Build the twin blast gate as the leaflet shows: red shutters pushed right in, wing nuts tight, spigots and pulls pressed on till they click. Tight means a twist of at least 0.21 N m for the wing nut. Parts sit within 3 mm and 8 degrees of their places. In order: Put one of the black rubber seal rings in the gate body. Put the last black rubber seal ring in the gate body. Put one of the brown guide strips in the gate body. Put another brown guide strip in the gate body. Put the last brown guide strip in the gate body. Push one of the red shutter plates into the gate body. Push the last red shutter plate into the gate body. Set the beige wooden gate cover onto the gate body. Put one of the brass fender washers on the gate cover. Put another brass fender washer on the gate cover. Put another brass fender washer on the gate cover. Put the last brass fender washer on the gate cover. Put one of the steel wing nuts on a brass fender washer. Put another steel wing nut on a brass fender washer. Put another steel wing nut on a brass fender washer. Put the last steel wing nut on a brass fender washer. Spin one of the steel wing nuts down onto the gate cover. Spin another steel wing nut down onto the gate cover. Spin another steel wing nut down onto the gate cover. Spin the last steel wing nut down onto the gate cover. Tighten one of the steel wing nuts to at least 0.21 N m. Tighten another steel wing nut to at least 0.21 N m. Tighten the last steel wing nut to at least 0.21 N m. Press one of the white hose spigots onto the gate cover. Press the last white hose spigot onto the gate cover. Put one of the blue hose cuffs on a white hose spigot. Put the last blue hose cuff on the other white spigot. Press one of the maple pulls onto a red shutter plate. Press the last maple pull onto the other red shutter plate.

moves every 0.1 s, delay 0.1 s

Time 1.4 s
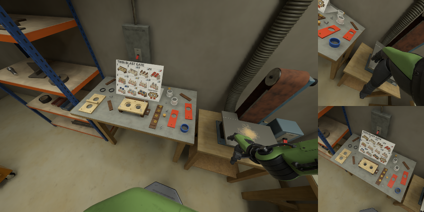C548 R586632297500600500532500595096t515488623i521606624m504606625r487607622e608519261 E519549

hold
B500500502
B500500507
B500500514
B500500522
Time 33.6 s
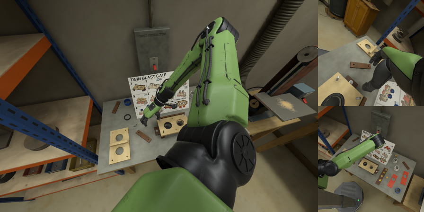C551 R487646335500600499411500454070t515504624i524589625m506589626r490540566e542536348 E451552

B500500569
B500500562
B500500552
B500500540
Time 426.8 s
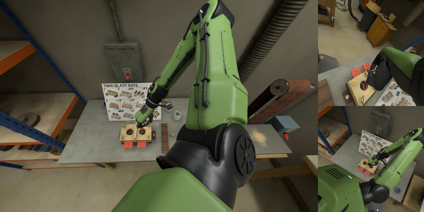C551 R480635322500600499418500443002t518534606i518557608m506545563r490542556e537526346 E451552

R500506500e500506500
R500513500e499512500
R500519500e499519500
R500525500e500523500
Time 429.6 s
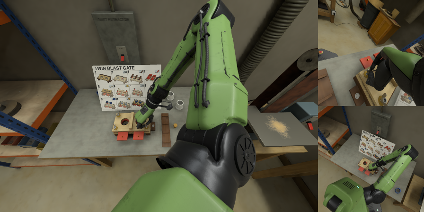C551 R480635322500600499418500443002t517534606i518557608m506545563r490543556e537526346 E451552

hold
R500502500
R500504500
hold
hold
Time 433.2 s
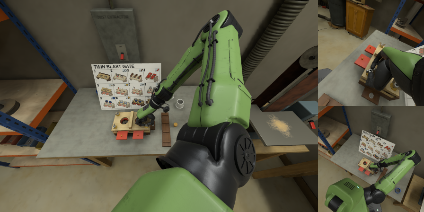C551 R480636322502597475401499488005t517532605i519559607m506545563r490543556e546532346 E451552

Rt500495500m500498507r500499505
Rt500499500m500499509r500499505
Rm500500506r500499506
Rm500501504
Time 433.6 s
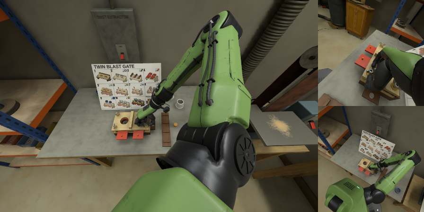C551 R480636322502597475401500488014t517526607i518566607m506543571r490542561e546533346 E451552

Rr500499504
hold
Rm500500501
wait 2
R500497500
R500491500e499490500
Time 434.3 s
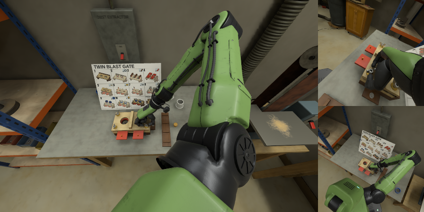C551 R480636322502597475401500488013t517527607i518567607m506544574r490540566e546533346 E451552

R500483500e499483500
R500478500e499478500
R500479499e500479500
R500486499e500486500
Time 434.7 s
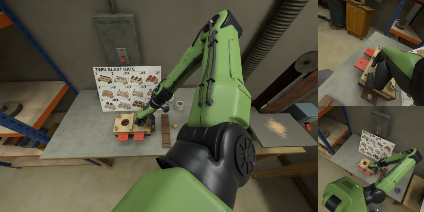C551 R480636322503597475401500488013t517527607i518567607m506544574r490540566e546532346 E451552

hold
hold
hold
R500499500
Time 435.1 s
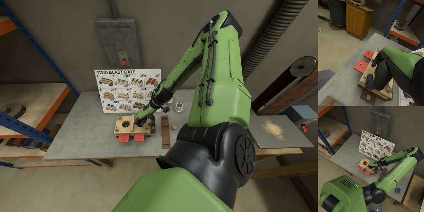C551 R480636322503597475401500488013t517527607i518567607m506544574r490540566e546532346 E451552

hold
R500499500
R500496500e499495500
R500488500e499488500
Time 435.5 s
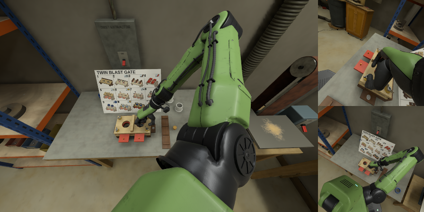C551 R480636322502597475401500488013t517527607i518567607m506544574r490540566e546533346 E451552

R500481500e499480500
R500475500e499477500
R500471500e498474500
R501472500e498475500
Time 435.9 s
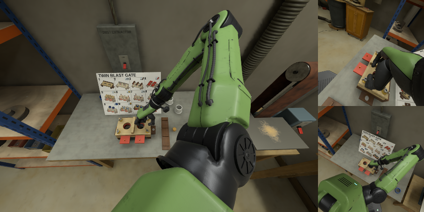C551 R480636322503597475401500488013t517527607i518567607m506544574r490540566e546532346 E451552

R502474500e499476500
R503475500e499477500
R503476500e500478500
R503476500e500478500
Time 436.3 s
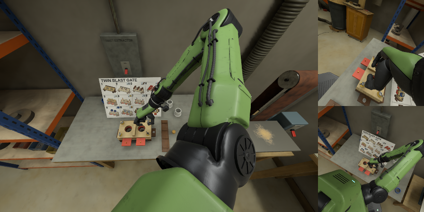C551 R479635322503597475401499488013t517527607i518567607m506544574r490540566e546531346 E451552

R503475500e499478500
R502477500e500478500
R502483500e501481500
R502490499e501490500
